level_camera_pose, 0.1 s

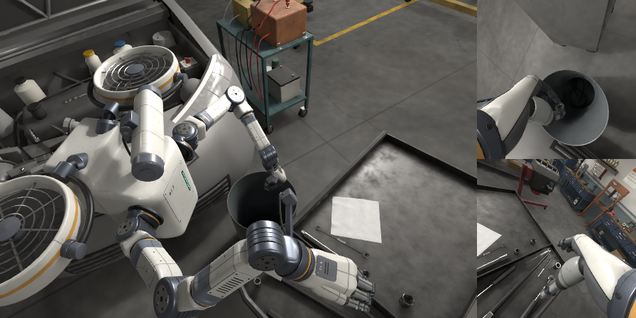R 115 626 193, 12 99 7, 96 -10 -26, 96, tips 15 -12 123, 21 106 124, 4 106 125, -13 107 122, -28 104 102. L 5 1095 742, -49 87 -3, -86 -49 -14, 6, tips 16 -31 124, 16 -60 125, 7 -45 63, -10 -43 56, -22 -42 51. Camera 1744, -9 76 64, 99 12 0
R529656298512599507596490474096t500500500i500500500m500500500r500500500l500500500 L501774436451587497414451486006t500500500i500500500m500500500r500500500l500500500

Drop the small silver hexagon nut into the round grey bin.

L499787440451587499414452485000t501488497i502512496r500500501
